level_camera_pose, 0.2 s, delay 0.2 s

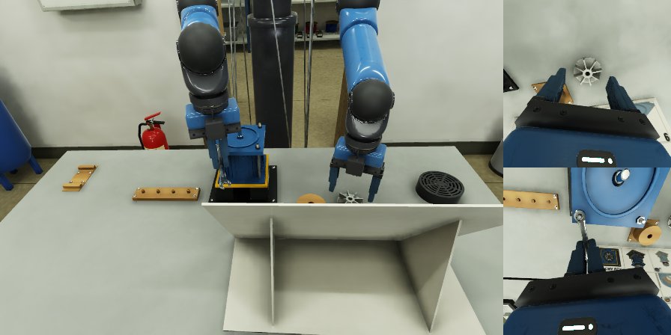R -87 365 483, 0 100 0, 98 0 18, 10. L 201 479 496, 0 100 0, 90 0 -44, 76. Camera 525, -4 63 78, 100 6 0
R478591371500600500598500518010 L550620374500600500590500456076

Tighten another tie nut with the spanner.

R475591371500600500600500492007
